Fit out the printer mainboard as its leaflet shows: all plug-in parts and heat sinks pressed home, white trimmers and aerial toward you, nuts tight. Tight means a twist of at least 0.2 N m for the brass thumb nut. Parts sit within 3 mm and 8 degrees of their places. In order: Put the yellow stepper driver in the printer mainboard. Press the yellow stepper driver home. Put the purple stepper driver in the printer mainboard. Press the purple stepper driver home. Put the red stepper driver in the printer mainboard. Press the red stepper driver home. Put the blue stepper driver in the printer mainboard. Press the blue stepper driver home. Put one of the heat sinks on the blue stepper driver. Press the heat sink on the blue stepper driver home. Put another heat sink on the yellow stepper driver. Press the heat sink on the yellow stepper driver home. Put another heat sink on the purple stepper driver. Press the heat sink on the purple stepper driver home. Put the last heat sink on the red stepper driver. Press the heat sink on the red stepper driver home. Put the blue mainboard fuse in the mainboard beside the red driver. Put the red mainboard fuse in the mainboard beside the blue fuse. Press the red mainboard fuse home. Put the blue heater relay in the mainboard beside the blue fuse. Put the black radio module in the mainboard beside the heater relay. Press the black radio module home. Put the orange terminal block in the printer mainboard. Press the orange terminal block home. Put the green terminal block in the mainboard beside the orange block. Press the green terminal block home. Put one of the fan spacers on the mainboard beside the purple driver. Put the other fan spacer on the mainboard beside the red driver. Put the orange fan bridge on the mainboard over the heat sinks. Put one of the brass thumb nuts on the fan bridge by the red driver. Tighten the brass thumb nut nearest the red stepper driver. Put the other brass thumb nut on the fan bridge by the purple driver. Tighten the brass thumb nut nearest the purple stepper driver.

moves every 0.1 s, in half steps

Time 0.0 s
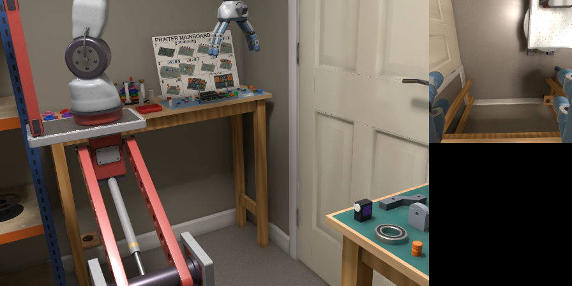C519 R513537591500600500409500458126t518426647i518574647m482574647r482426647e430431581

hold
B501500496
B503500486
B506500473
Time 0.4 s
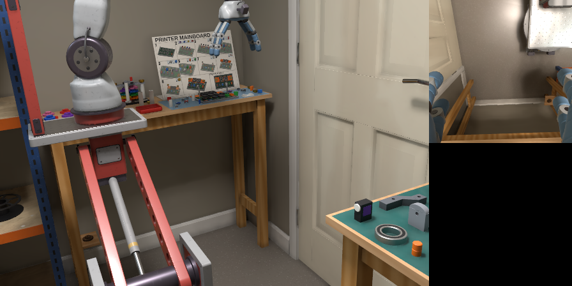C519 R515537589500600500408500460126t518426647i518574647m482574647r482426647e430431582

B509500460
B512501448
B514501439
B516501432
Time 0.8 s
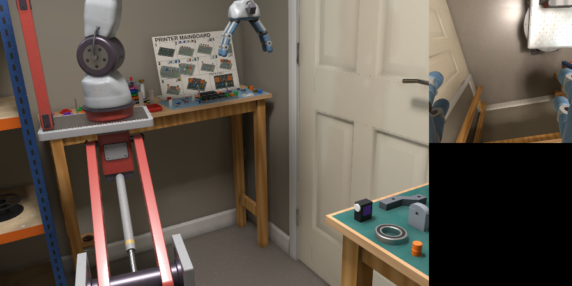C519 R523537579500600500403500476126t518426647i518574647m482574647r482426647e437431585

B517503427
B517504425
B517505426
B516506429
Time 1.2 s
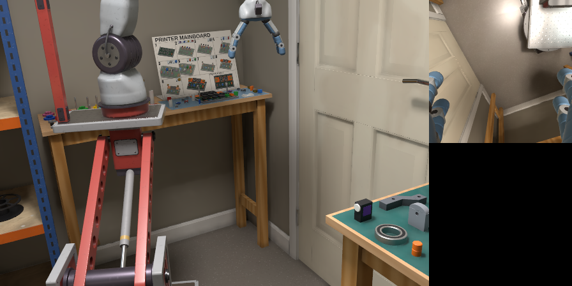C519 R529537562499600500400499498126t518426647i518574647m482574647r482426647e447431587

B514506435
B511505444
B509504454
B507504466
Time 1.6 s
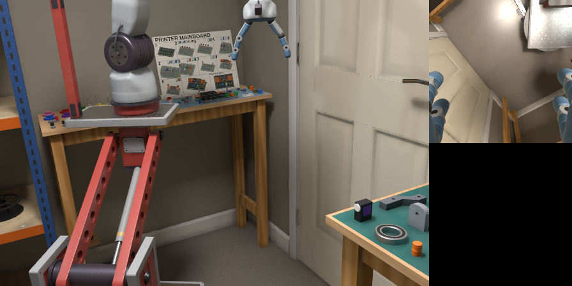C519 R530537549499600500401499514126t518426647i518574647m482574647r482426647e454431587

B504503479
hold
hold
hold
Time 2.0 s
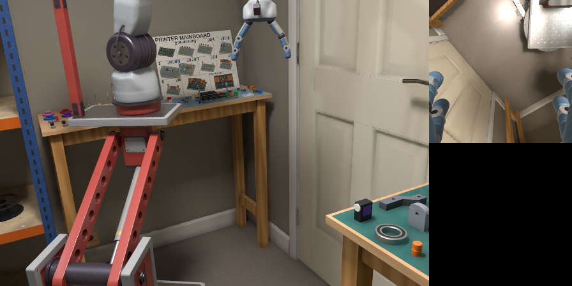C519 R530537547499600500401499517126t518426647i518574647m482574647r482426647e456431587

hold
hold
E510501
E536505
E569509
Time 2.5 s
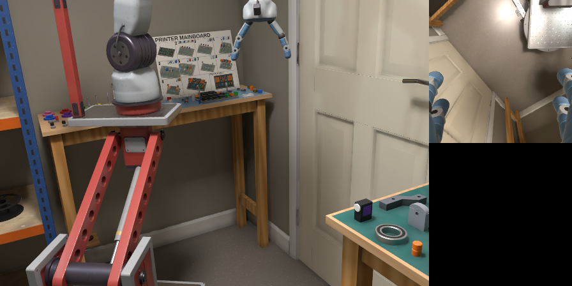C519 R530537547499600500401499517126t518426647i518574647m482574647r482426647e456431587

E595513
E604514
E591512
E561508
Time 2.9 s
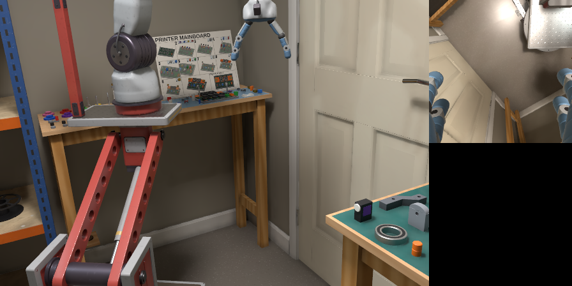C519 R530537547499600500401499517126t518426647i518574647m482574647r482426647e456431587

hold
hold
hold
hold
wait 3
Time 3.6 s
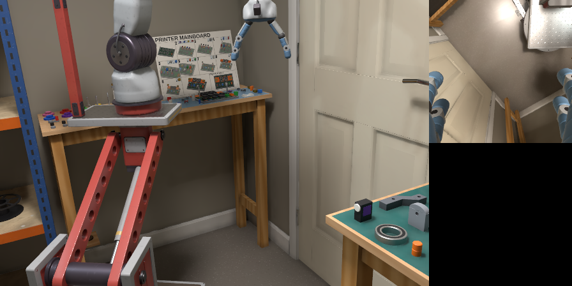C519 R530537547499600500401499517126t518426647i518574647m482574647r482426647e456431587

R501504502
R501514502e501514506
R499526503e503530512
R500536504e504540514
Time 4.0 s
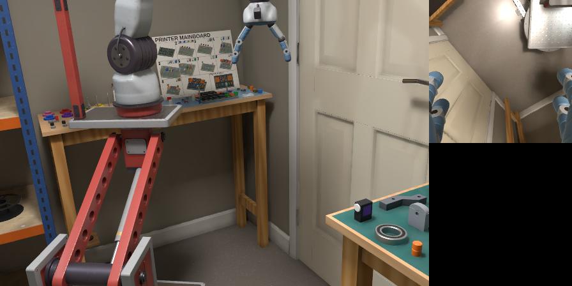C519 R530540548499600500401499517126t518426647i518574647m482574647r482426647e456434588

R501544502e507542512
R500554500e511544510
R499548498e508544509
R500540500e505542511
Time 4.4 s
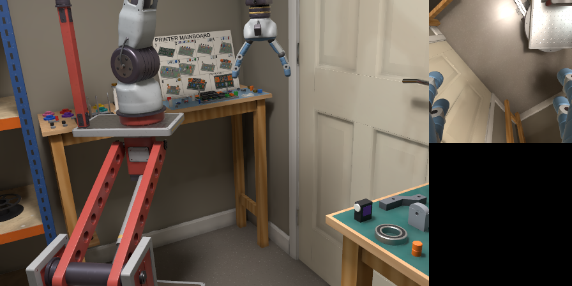C519 R530550548499600500401499517126t518426647i518574647m482574647r482426647e458444591

R500538500e505542511
R502542499e505542509
R502540499e505542509
R500540500e503542510
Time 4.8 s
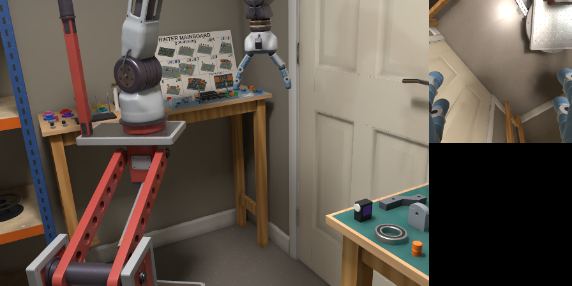C519 R530559548499600500401499517126t518426647i518574647m482574647r482426647e459453593

R497542499e502542508
R499540498e502542508
R501540497e504542507
R500540500e503542505
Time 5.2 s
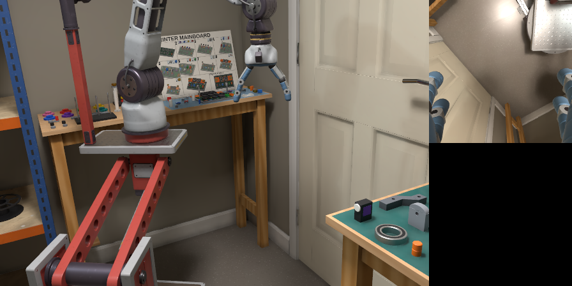C519 R530568548500600500401499517126t518426647i518574647m482574647r482426647e460462594

R500540500e503542505
R500542500e503542505
R499544498e502542503
R499540498e502542503
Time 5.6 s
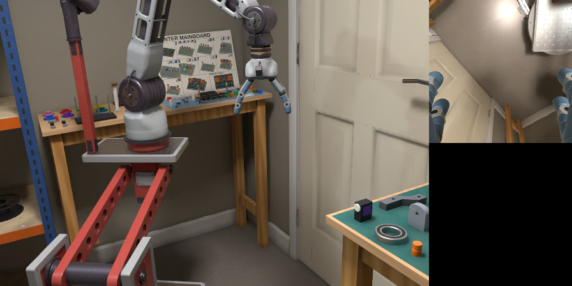C519 R530577548499600500401499517126t518426647i518574647m482574647r482426647e461471595

R501540497e502542503
R501540497e502542503
R500534500e499540505
R500524500e497536507
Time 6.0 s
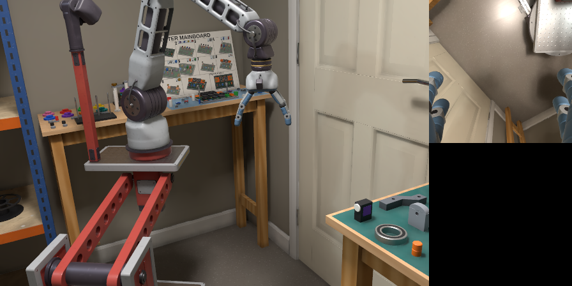C519 R530585548499600500401499517126t518426647i518574647m482574647r482426647e461480596

R500512500e498520504
hold
hold
R500504500
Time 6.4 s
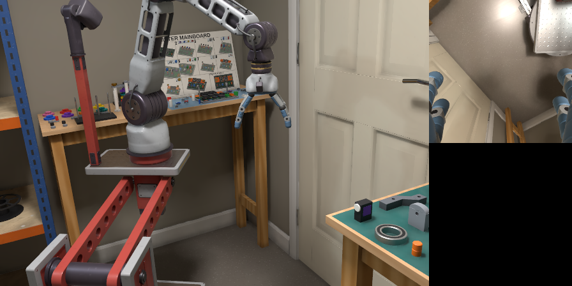C519 R530587548499600500401499517126t518426647i518574647m482574647r482426647e460483596

hold
hold
R500480500t500503500i500497500m500497500r500503500
R500458500t500507500i500493500m500493500r500507500
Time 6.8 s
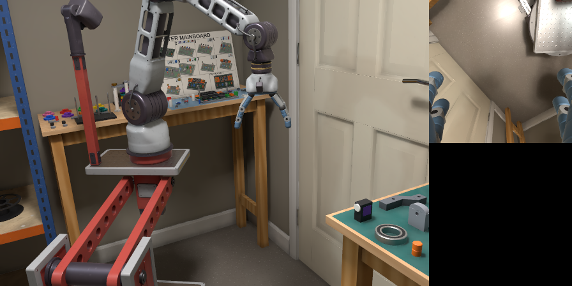C519 R530586547499600500401499517126t518427647i518573647m482573647r482427647e460483597

R500432500t500510500i500491500m500491500r500509500
R503416501500498500500t500510500i500490500m500490500r500510500
R520408502502488499500t500509500i500490500m500490500r500510500
R539414507502476496500t500506500i500489500m500489500r500510500
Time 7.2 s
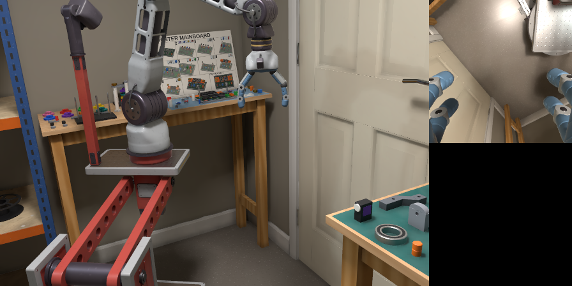C519 R532568548500600500401500513105t518440647i518560647m482560647r482440647e456481599

R542432526502468496500t500505500i500489500m500489500r500511500
R533454546502464496500t500505500i500489500m500489500r500511500
R525478560502464496500t500507500i500489500m500489500r500511500
R518494568504464495500t500507500i500489500m500489500r500511500
